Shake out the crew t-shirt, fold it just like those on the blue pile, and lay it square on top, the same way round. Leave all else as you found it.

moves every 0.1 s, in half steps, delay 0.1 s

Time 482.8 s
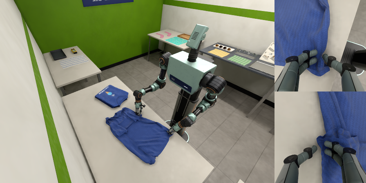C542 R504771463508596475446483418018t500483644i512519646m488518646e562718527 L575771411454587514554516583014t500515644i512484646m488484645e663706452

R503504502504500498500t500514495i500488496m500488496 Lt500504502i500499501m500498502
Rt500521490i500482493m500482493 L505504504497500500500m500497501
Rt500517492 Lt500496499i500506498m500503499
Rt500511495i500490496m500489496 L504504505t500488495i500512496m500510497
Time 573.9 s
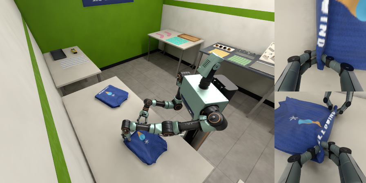C542 R507767425471569434406493534001t500492643i512509645m488510645e601745473 L474768389494600507572509431004t500509642i512489645m488489645e558710380

R493468505 L493468503507496505500i500519491
R493470507498502498500 L493468503507498505500m500519491
R492470509499502496500 L495470505507498505500
R490468511499502496500 L495468503507498507500
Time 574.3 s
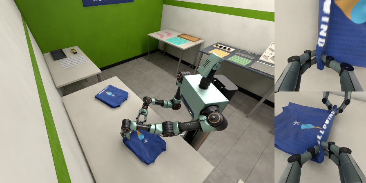C542 R505761426471569434407495535001t500492643i512509645m488510645e597745474 L473762390490599513572516433003t500509642i512489645m488488645e558711379

R490468509501502496500 L495468505507498507500
R492470509501502496500 L495468505507498505500
R492468509501502496500 L493468503505498505500
R490470511499502496500 L493468503505498505500
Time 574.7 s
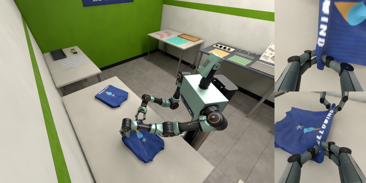C542 R503754428472570434407498537001t500492643i512509645m488510645e591745477 L471755391485597518573523435003t500509642i512489645m488488645e558711379

R490470509499502496500 L495470505507498505500
R497482506 L497480504
R500490502 L502492500502498502500
hold
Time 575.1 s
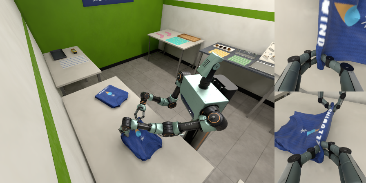C542 R501750429473570434408500538001t500492643i512509645m488510645e587744478 L469750392482596521573527437003t500509642i512489645m488488645e558711379

R502498500
hold
hold
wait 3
B500499495
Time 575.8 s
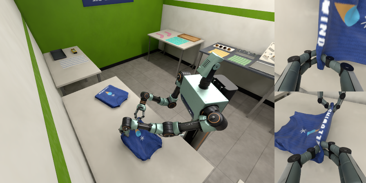C542 R501750429473570434408500538001t500492643i512509645m488510645e587744478 L470750392482596521573527437003t500509642i512489645m488488645e558711379

B501498482
B502496463
B503494448
B504493440
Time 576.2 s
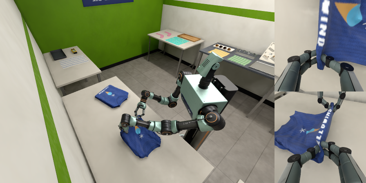C542 R501750442467571437411500546001t500492643i512509645m488510645e591744483 L466750408484596522567527431003t500509642i512489645m488488645e553711387

B504493441
B503494447
B502496464
B501498482
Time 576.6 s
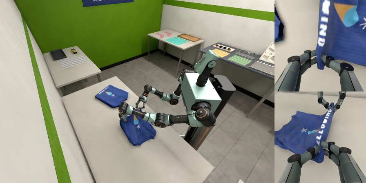C542 R502750463459570442418500558001t500492643i512509645m488510646e597744490 L463751433487596524557527422003t500509642i512489645m488488645e547711399

B503492494
B508479496
B515463494
B520452491
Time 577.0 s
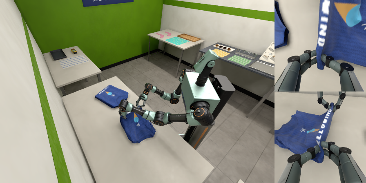C542 R501749471457571444420500560001t500492643i512509645m488510646e597744499 L462750443487596525555528421003t500509642i512489645m488488645e544711410

B522445490
B522444489
B520449490
B516460492
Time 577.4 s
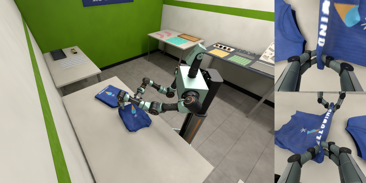C542 R495750501456570444422500562001t500492643i512509645m488510646e592744523 L455751474488596525553527419003t500509642i512489645m488489645e536711435

B509475495
hold
hold
hold
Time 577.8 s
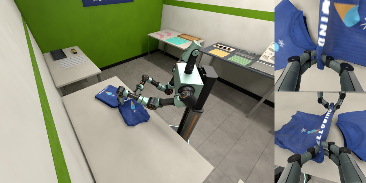C542 R494750508455570445422500563001t500492643i512509645m488510646e591744529 L454750481488596525552527419003t500509642i512489645m488489645e535712443

hold
hold
hold
hold
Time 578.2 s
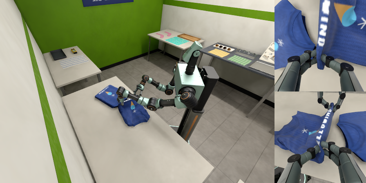C542 R494750508455570445422500563001t500492643i512509645m488510646e591744530 L454751481489596525552527419003t500509642i512489645m488489645e535711443

hold
hold
hold
hold
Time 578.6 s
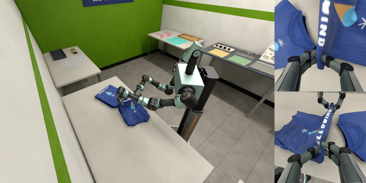C542 R494750508455570445422500563001t500492643i512509645m488510646e591744530 L454750481488596525552527419003t500509642i512489645m488489645e535711443

R502492500 L502492500
R502478500e496482501 L502478498e498478498
R502460498e496464501 L502460498e498460498
R502448500e496452501 L502446498e496448499
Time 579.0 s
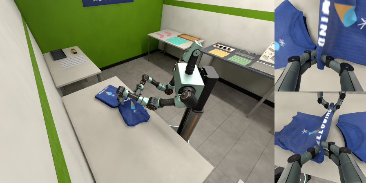C542 R494747508455570445422500563001t500492643i512509645m488510646e591743530 L454748481489596525552527419003t500509642i512489645m488489645e535710443

R504446499e494452501 L504446499e496450501
R502452500e496454502 L504452499e496452501
R502464500e502456500 L502464500e498456498
R502482500e502474500 Le498472498
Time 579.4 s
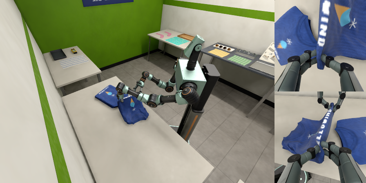C542 R494736508455570445422500563001t500492643i512509645m488511646e591731530 L454737481488596525552527419003t500509642i512489645m488489645e535699443

hold
hold
hold
hold
hold
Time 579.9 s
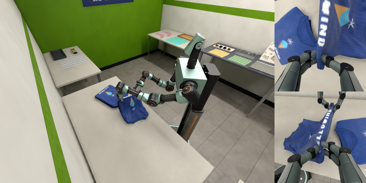C542 R494736508455570445422500563001t500492643i512509645m488510646e591730530 L454737481489596525552527419003t500509642i512489645m488489645e535698443

hold
B502495503
B507484508
B513471515
B519460520
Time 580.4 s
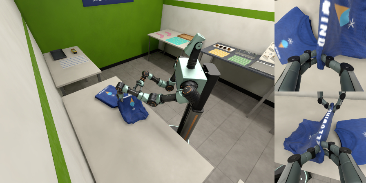C542 R493736509456571445422500562001t500492643i512509645m488510646e588730535 L453737481488596525553528420003t500509642i512489645m488489645e534698447

B524450525
L501498506 B527444528
B528441531
B529439532
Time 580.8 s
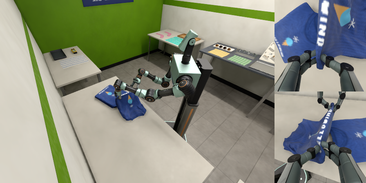C542 R484736521460570442418500557001t500492643i512509645m488510646e579730550 L446737491487596524558527423003t500509642i512489645m488488645e529697459

B528441531
B526445528
B522453524
B518463520
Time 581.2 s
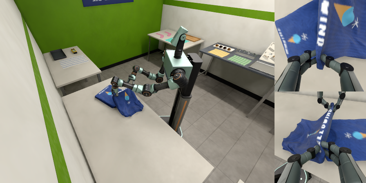C542 R470736536466570438413500549001t500492643i512509645m488510646e560730575 L435737502485596522565527429003t500509642i512489645m488488645e521698480

B512474514
B507486508
B504492504
B508487507
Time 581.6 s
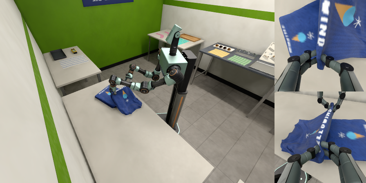C542 R465736540468570437411501546001t500492643i512509645m488510646e555730581 L430737506484596522567527431003t500509642i512489645m488488645e518698485

B516473515
B524461522
B529452526
B532448528
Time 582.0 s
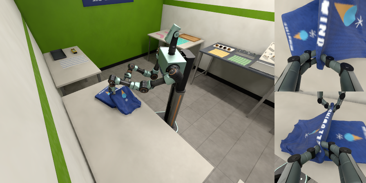C542 R457736544470571436409500542001t500492643i512509645m488510646e542730593 L424737508482596522570528434003t500509642i512489645m488488645e510697494

B532449528
B528456526
B521466520
B513478513
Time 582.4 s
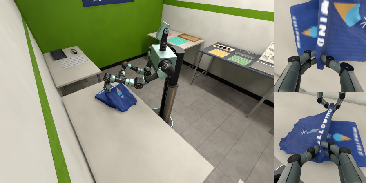C542 R442736553475570433406501535001t500492643i512509645m488510645e528730604 L412737515482596520575527439003t500509642i512489645m488489645e502698503

hold
hold
hold
hold
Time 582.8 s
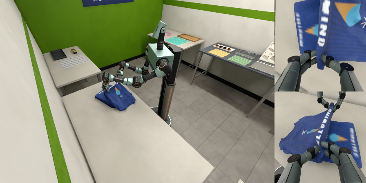C542 R439736554477570433406500533001t500492643i512509645m488510645e523730607 L410737515481596520576527441003t500509642i512489645m488489645e499698507

hold
hold
hold
hold
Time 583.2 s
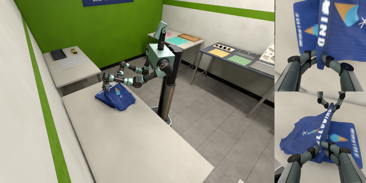C542 R439736554477570433406500533001t500492643i512509645m488510645e523730607 L410737515481596520576527441003t500509642i512489645m488489645e499698506

hold
hold
hold
B503495503
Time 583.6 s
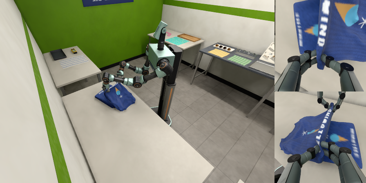C542 R439736554477570433406500533001t500492643i512509645m488510645e523730608 L410737515481596520576527441003t500509642i512489645m488489645e499698507

B510483508
B518469515
B525458521
B528454523
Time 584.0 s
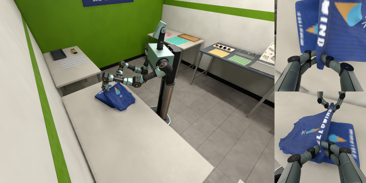C542 R436735555478571433405500531001t500492643i512509645m488510645e517730612 L407736516480596520577528443003t500509642i512489645m488489645e495698510

B526456521
B521464518
B512479511
hold
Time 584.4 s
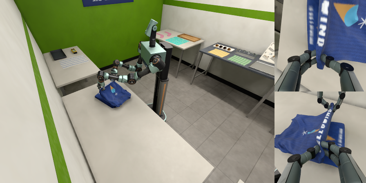C542 R419737564482570431403501526001t500492643i512509645m488510645e500730623 L394737523480596518581526447003t500509642i512489645m488489645e484698521

hold
hold
hold
hold
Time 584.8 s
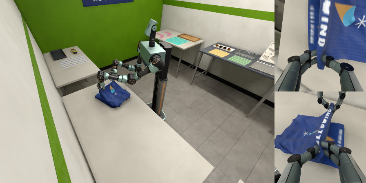C542 R420736563482570431403500525001t500492643i512509645m488510645e498730624 L395736522479596518581528448003t500509642i512489645m488489645e484698522

hold
hold
hold
hold
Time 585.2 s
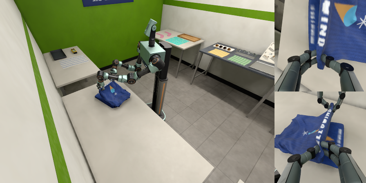C542 R419736564483570431403500525001t500492643i512509645m488510645e498730624 L393737523479596518581527448003t500509642i512489645m488489645e483698522

hold
hold
hold
R502506501e496508499 L503506499e499506497
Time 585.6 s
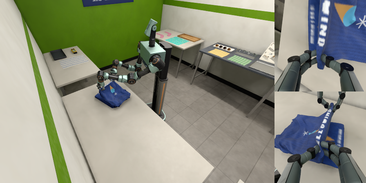C542 R419736564483570431403500525001t500492643i512509645m488510645e498730624 L394737523479596518581527448003t500509642i512489645m488489645e483698522

R503522499e496524499 L503522499e499522497
R503538499e498538499 L504538499e499536497
R502546501e500544500 L502544501e499542497
R502544501e497544501 L502542501e499542497
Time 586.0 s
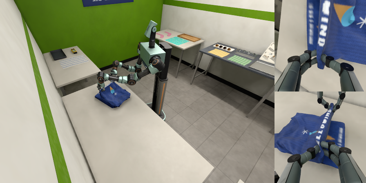C542 R419742564483570431403500525001t500492643i512509645m488510645e498737624 L394743522479596518581527448003t500509642i512489645m488489645e483705522

R502530501e496536501 L502530501e497532497
Re494520498
hold
hold
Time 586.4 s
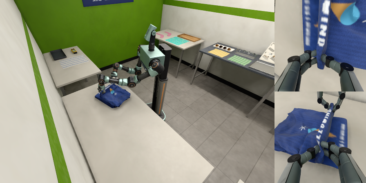C542 R419747564483570431403500525001t500492643i512509645m488510645e498742624 L394748523479596518581527448003t500509642i512489645m488489645e483709522

hold
hold
hold
B501499500
B507492500
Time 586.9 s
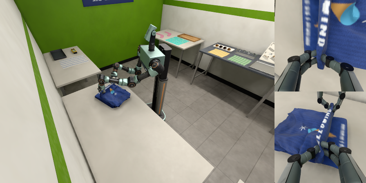C542 R419747564483570431403500525001t500492643i512509645m488510645e498742624 L394748523479596518581527448003t500509642i512489645m488489645e483709522

B516482501
B522474502
B521476501
B512486500
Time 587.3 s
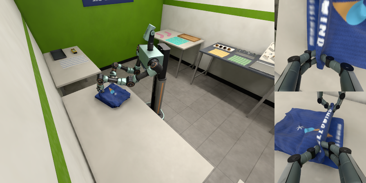C542 R411747568483571431403500525001t500492643i512509645m488510645e488742630 L386748527479596518581527448003t500509642i512489645m488489645e474709527

hold
hold
hold
hold
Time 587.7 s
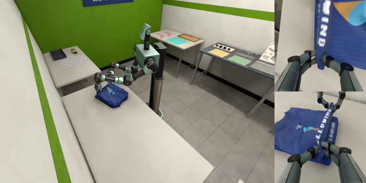C542 R409747570483570431403500525001t500492643i512509645m488510645e488742630 L384747528479596518581528448003t500509642i512489645m488489645e473710528

hold
hold
hold
hold
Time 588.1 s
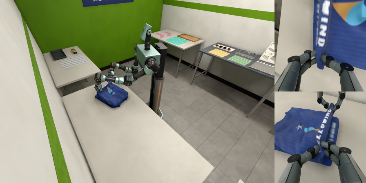C542 R408748570483570431403501525001t500492643i512509645m488510645e487742631 L383748529479596518581527448003t500509642i512489645m488489645e473709528

hold
hold
hold
R497508501 L497506501499500497500
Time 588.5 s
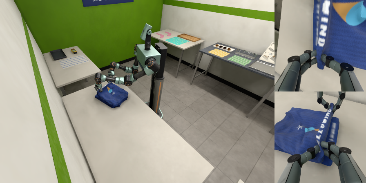C542 R409747570483570431403500525001t500492643i512509645m488510645e487742631 L383748529479596518581527448003t500509642i512489645m488489645e473709528

R496516505 L497514503
R496522507 L496520505497500497500
R496524507 L496522505497502497500
R494524505 L494520505497502497500
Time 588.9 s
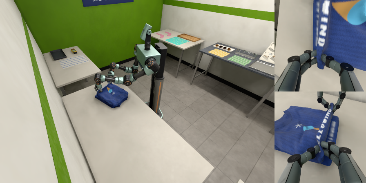C542 R408750571483570431403500524001t500492643i512509645m488510645e487742632 L382751529481597517581525448003t500509642i512489645m488489645e472708528

R494522505 L494520505497500497500t500477487
R494522505 L494518505497500497500
R496520505 L494518505
R499512504 L497510501499500497500
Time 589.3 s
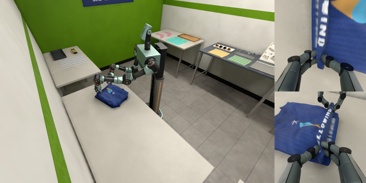C542 R406756572483570431403500524001t500492643i512509645m488510645e488742635 L381756530484598514582521446003t500509643i512489645m488489645e469704528

hold
L503498499500500500500
R502498501
Rt500521488i500482491m500481491 Lt500478488m500518492
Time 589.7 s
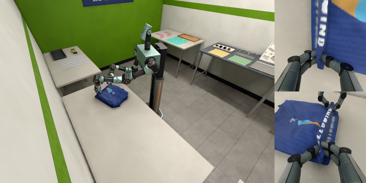C542 R406757572483570431403500525001t500492643i512509645m488510645e488742635 L380757531485598514582521446003t500509643i512489645m488489645e469703528

R500500500t500516492i500487494m500485494 L502498501t500479488i500518492m500517492
R499500502t500514493i500488495m500487494 L501502503t500480489i500517493m500517493
R499500502t500509496i500492497m500491496 L499502504t500486493i500512495m500512495
R497500501t500499500i500501500m500500499 L499502504t500499499i500502499m500502499
R497500501t500491502i500508501m500507501 L497500503t500508502i500495501m500495501
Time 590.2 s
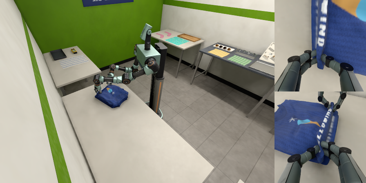C542 R405758573483570431403500525001t500491643i512509645m488510646e487742636 L380758531485598514582521446004t500509643i512488645m488489645e469702528

R495500503t500491502m500506501 L497500503t500510502i500493501m500493501
R494498505t500487502i500511501m500510501 L496498505t500513502i500491501m500490501
R494498505t500494501i500505501m500505501 L496496505t500510502i500494501m500494501
R494498505t500494500i500506500m500506500 L496498505t500509501i500495500m500495500
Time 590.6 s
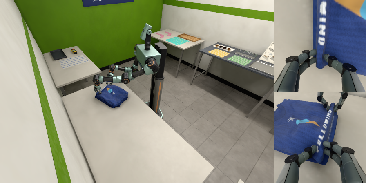C542 R404758573483570431403500524021t500480646i512518647m488518647e486742637 L378758532485598514582521446022t500520645i512481646m488481646e467699527

R494498505 L497498503t500508501i500496500m500496500
R492494504t500497500i500504500m500504500 L494496505501500503500m500497500
R490494505t500497500i500504500m500504500 L492494506503500505500t500506500i500497500m500497500
R487492506 L491494508505500506500
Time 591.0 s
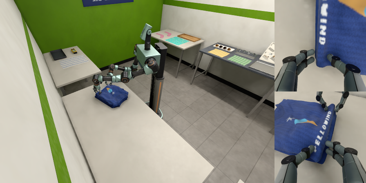C542 R402758574483570431403500525029t500476645i512522647m488522647e485741638 L377758533484598514582521446033t500527646i512477647m488477646e466697527

R486492506t500497500i500503500 L491492508505502506500i500498500m500498500
R486494506 L489492507504502508500
R487494506m500501500 L489492507504500508500t500499500i500498500m500498500
R489484507m500501500 L491486508506500508500t500498500i500499500m500499500
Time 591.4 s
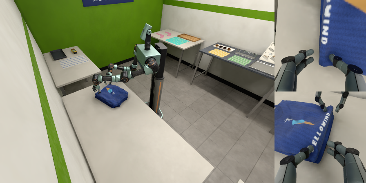C542 R399757575483570431403500524035t500473646i512526647m488525647e481741639 L374757534480597517580526446040t500532646i512475647m488475646e465696527

R491476508t500499500i500501500m500502500 L493476508506500508500i500499500m500499500
R493472508 L496472507506500508500t500498500
R495470509t500499500i500502500m500502500 L496470505506500508500i500498500m500498500
R502462513t500499500i500501500 L501464498510502509500
